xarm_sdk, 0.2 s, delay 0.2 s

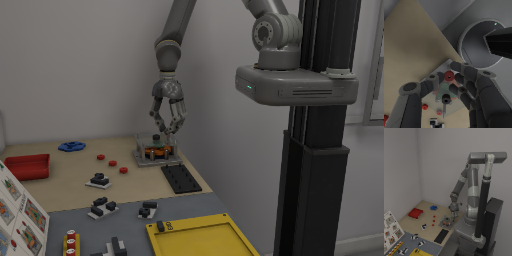R 371 -211 97, 0 0 -100, -83 56 0, 23, tips 0 -21 175, 30 13 176, 0 26 179, -30 14 176. Base. Camera 500 1081 467, -16 -95 -28, -99 16 2
arm.set_servo_cartesian([370.8, -210.8, 96.8, -179.9, 0.2, -124.4])
arm.set_gripper_position(128)
arm.move_thumb(0.0, -20.5, 175.4)
arm.move_index(30.3, 13.0, 175.9)
arm.move_middle(0.0, 25.6, 179.2)
arm.move_ring(-30.3, 13.7, 176.0)
base.move(0.0, 0.0, 0.0)

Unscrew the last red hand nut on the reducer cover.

arm.set_servo_cartesian([368.4, -211.2, 96.5, -179.9, 0.1, -175.4])
arm.set_gripper_position(182)
arm.move_thumb(0.0, -29.2, 175.4)
arm.move_index(30.3, 24.5, 177.5)
arm.move_middle(0.0, 26.6, 178.2)
arm.move_ring(-30.3, 24.4, 177.0)
base.move(0.2, -0.1, 0.0)
